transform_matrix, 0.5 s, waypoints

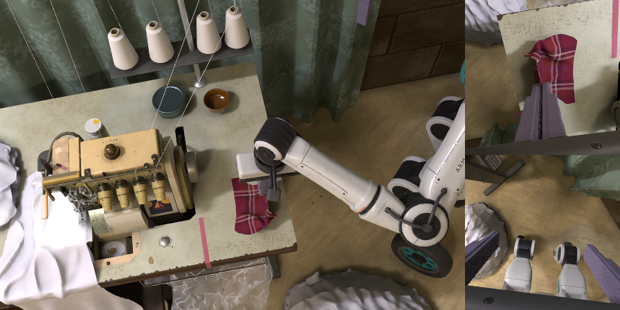R 367 63 239, 0 0 -100, 0 -100 0, 128. L 360 550 87, 12 0 -99, 71 70 9, 2. Camera 59 939 1174, 33 -34 -88, -81 -58 -8
right matrix: 1.000 0.000 0.000 0.367 0.000 -1.000 0.000 0.063 0.000 0.000 -1.000 0.239; gripper: 0.128
left matrix: -0.693 0.710 0.124 0.360 0.716 0.698 0.004 0.550 -0.083 0.091 -0.992 0.087; gripper: 0.002

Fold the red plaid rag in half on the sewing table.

left matrix: -0.801 0.598 0.029 0.368 0.583 0.790 -0.190 0.555 -0.136 -0.135 -0.981 0.086; gripper: 0.000
